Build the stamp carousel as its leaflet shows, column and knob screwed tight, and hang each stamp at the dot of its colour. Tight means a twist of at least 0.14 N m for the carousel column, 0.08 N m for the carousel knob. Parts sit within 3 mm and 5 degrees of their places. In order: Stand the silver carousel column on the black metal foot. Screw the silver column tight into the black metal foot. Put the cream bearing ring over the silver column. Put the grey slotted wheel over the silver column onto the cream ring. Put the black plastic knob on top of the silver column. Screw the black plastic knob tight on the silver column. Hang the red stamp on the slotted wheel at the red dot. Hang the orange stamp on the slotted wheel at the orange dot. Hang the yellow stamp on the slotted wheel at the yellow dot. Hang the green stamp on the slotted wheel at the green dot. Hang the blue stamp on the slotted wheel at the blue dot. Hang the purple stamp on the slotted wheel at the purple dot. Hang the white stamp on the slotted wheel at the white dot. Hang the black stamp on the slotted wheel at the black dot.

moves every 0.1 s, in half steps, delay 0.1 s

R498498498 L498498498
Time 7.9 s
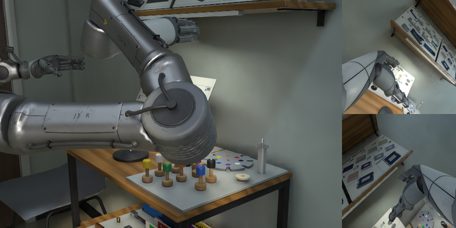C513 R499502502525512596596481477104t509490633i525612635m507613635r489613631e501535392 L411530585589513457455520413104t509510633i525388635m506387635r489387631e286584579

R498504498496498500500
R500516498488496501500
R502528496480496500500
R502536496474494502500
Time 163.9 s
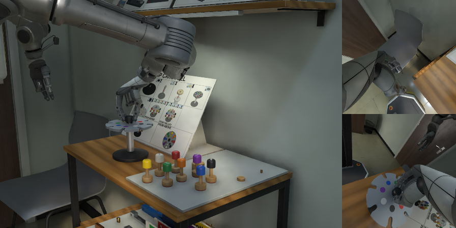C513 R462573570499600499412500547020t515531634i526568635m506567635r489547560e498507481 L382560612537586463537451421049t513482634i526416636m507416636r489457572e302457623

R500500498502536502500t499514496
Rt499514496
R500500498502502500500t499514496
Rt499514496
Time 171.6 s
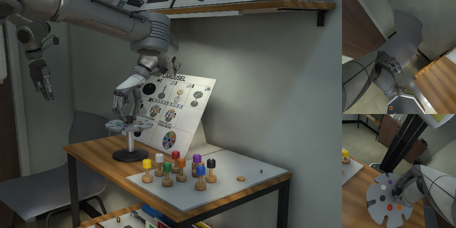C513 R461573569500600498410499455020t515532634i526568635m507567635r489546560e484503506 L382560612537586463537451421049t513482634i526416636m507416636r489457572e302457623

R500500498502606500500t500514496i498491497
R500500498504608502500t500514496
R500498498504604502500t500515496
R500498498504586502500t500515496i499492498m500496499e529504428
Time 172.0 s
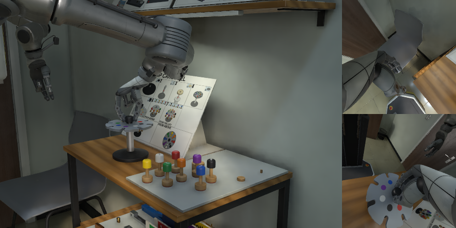C513 R461573570500600498405500532020t515531634i525568635m506566634r489546560e496506485 L382560612537586463537451421049t513482634i526416636m507416636r489457572e302457623

R500498498504564502500t500515496
R498498498502536502500t500515496
Rt499515496
R498500500502502500500t499515496
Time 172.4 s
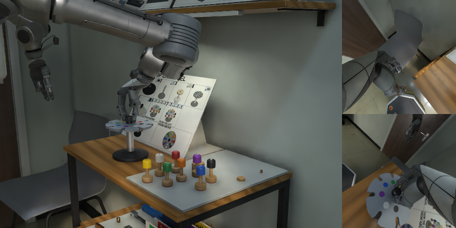C513 R462573570498600499424499566020t515531634i526567635m506566635r489546560e501505474 L382560612537586463537451421049t513482634i526416636m507416636r489457572e302457623

Rt499515496
R498498498t499516496
R498498498500500500500t499516496
Rt499516496
Rt499516496
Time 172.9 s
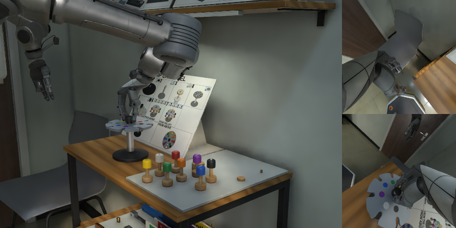C513 R462573570498600500425499566020t515530634i526567635m506566635r489546560e501505474 L382560612537586463537451421049t513482634i526416636m507416636r489457572e302457623

Rt499516496
R498498498500500500500t499516496
Rt499516496
Rt499516496
Rt499516496
Rt499515496m500497499
R498498498500496500500t499507498i499496499m500498499
R498498498502494500500t500499500i500501500m500500499
R498500498502480500500m500501500
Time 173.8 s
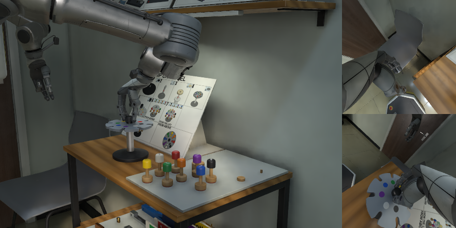C513 R462573570498600500424499565021t515530634i526567635m506566635r489546560e501505474 L382560612537586463537451421049t513482634i526416636m507416636r489457572e302457623

R500498498500458500500i500501500
R500498498500432500500t500500499i500501500m500502501
R500500498500412498500t500499500i500501500m500502500
R498500498500400498500t499495500i500505500m500506500r500499501
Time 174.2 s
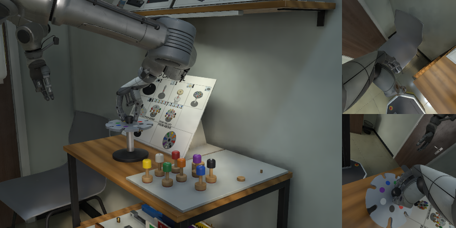C513 R461573570498600500406498533024t515528634i526570636m506568635r489546560e498507480 L382560612537586464537451421049t513482634i526416636m507416636r489457572e302457623

R498498498498394500500t499493500i500509499m500510500r500498505
R498496498498392500500t499496500i500507500r500498508
R498496498498394498500t500499500m500505500r500498508
R498496496500394496500i499500500r500499506
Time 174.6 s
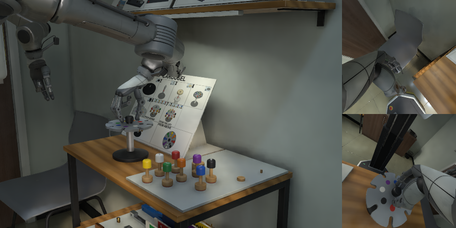C513 R461573570498600499414498449039t514523634i526578635m506578635r489544567e485503504 L382560612537586463537451421049t513482634i526416636m507416636r489457572e302457623

R500496496500394496500t500501500
R500498496498394496500t500501500r500500502
R500498496498394496500
R500496498498394498500
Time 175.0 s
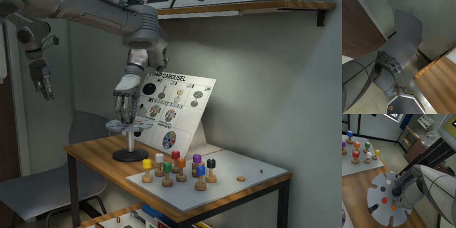C513 R462573569499600500466499406038t514524634i525577635m506578635r489543571e477498515 L382560612537586463537451421049t513482634i526416636m507416636r489457572e302457623

R500496496498394498500
R500496496500394496500
R500498496500392496500
R500496498500394498500
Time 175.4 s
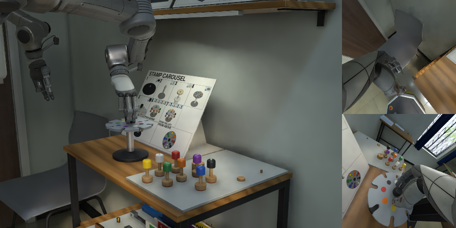C513 R462573569501600500543500410037t514524634i525577635m506578635r489543571e473489520 L382560612537586463537451421049t513482634i526416636m507416636r489457572e302457623

R500496498500396498500
R500496496500396498500
R500498496500396500500
R498498496500396500500
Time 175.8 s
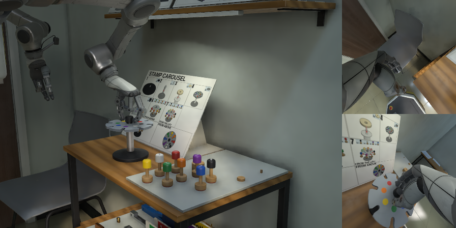C513 R463573569502600501595499467037t514524634i525577635m506578635r489543571e476477519 L382560612537585463537450421049t513482634i526416636m507416636r489457572e302457623

R498496496500396500500
R500496498500396500500
R500498498502396500500
R500498496502396500500
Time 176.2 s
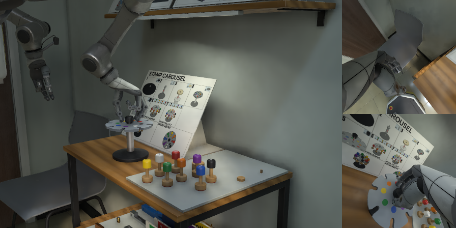C513 R463573570501600501585499553037t514524634i525577635m506578635r489543571e484463511 L382560612537585463537450421049t513482634i526416636m507416636r489457572e302457623

R500498496502396502500
R500496498502396502500
R500496498502396502500e513458471
R500496496500410502500
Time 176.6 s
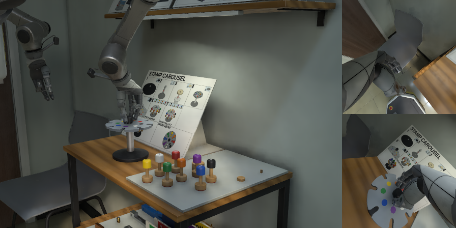C513 R462573570500600501532499595037t514524634i525577635m506578635r489543571e489457504 L382560612537586463537451421049t513482634i526416636m507416636r489457572e302457623

R502496496500428502500e490470503
R502496500502454502500
hold
R502498498500498502500
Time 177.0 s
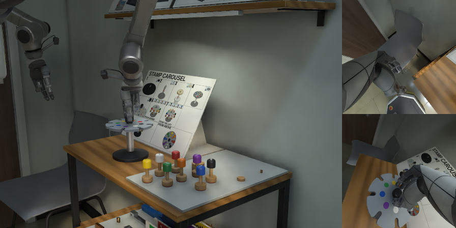C513 R462573570500600501486499599037t514524634i525577635m506578635r489543571e488451503 L382560612537586463537450421049t513482634i526416636m507416636r489457572e302457623

hold
hold
Rt500501500i500501500
R500498496502504500500t501505500i500497500m501497500
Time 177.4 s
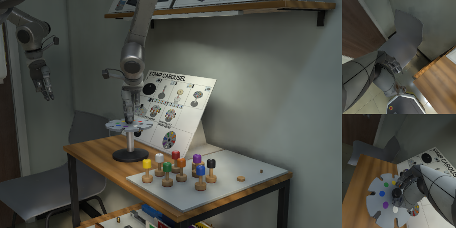C513 R462573570499600501486499599037t514524634i525577635m506578635r489543571e487450503 L382560612537586463537451421049t513482634i526416636m507416636r489457572e302457623

R500500496502506500500t501508500i500494500m501493500
R500500496500508500500t502510500i500490500m500490500
R500498496500514500500t500501499
R498498498500532500500t500504499i500502500m500502500
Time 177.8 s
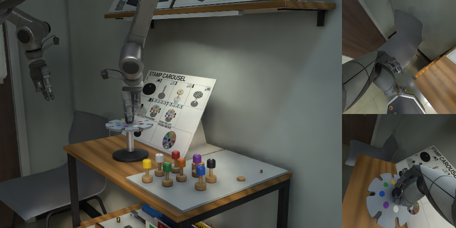C513 R462573570499600501491499600024t515530635i525570635m507570635r489543571e489451502 L382560612537586463537451421049t513482634i526416636m507416636r489457572e302457623

R498500500500552500500t501509497i500502499m500502499r500500497
R500500500500576500500t501515496i500499499m500500498
R498498498500594500500t501514496r500500497
R498498500500602500500t501515496i500496499m500496499r500500497
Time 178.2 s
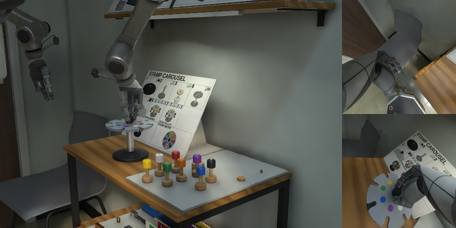C513 R463573570499600501544500590023t515531634i525570635m507569633r489543568e492461500 L382560612537586464537451421049t513482634i526416636m507416636r489457572e302457623

R498498502500606498500t501514496r500500497
R498498502500606498500t501514497i499496499r500500497
R500498502500606498500t501514497r500501497
R500498502500606498500t501514496r500501497
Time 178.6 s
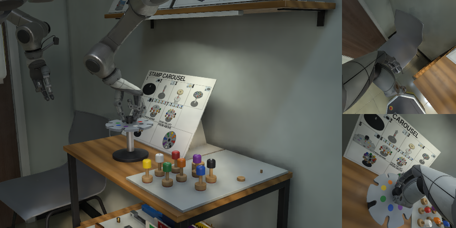C513 R463573569500600502594500533021t515531634i525569634m507568634r489544564e486471510 L382560612537586463537451421049t513482634i526416636m507416636r489457572e302457623

R500498502498606498500t501514496r500501497
R502498502498604498500t501514496i500497499
R502498502500604498500t501513496r500501498
R502498500500606498500t501513496m500497499
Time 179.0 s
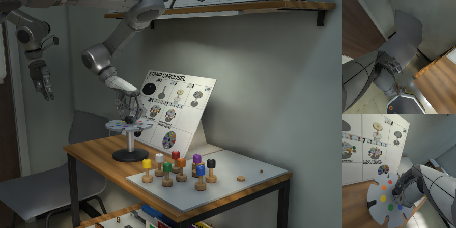C513 R463573569501600500594499467021t516532634i525570635m507569634r489545562e480479516 L382560612537586464537451421049t513482634i526416636m507416636r489457572e302457623

R502500500500606500500t501513497r500502499
R502500498500606500500t501513497i499494499m500495499e472534518
R502498498500606500500t501512497
R502498498502606500500t501513497
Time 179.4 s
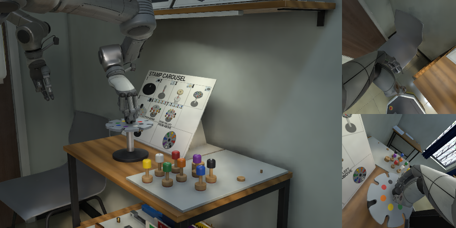C513 R462573569501600499543498410021t516533634i525571635m507569634r489547560e474489519 L382560612537586463537451421049t513482634i526416636m507416636r489457572e302457623

R502500498502606500500t500512497m500495498
R502500496500604500500t500512497
R502500496500604500500t500512496
R500500496502606500500t500512496
